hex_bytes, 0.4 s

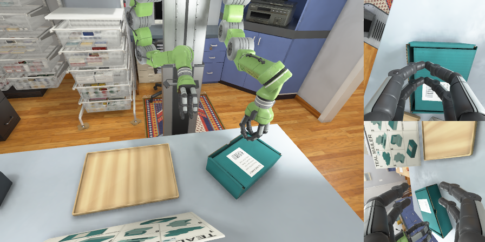R 46 437 554, 11 57 -81, -8 82 57, 60, tips 19 -38 146, 18 38 147, -18 38 147, -18 -37 146. L 295 501 510, 0 100 0, 63 0 -78, 0, tips 18 7 146, 18 -5 146, -18 -6 146, -18 6 147. Base. Camera 1500, 3 65 76, 100 -5 0

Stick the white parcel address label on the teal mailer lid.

80080080080080080086980080080080080080080080080080080080098F78B547800800800E5E8008A081B80073082B80073C82A8008C682A800800800
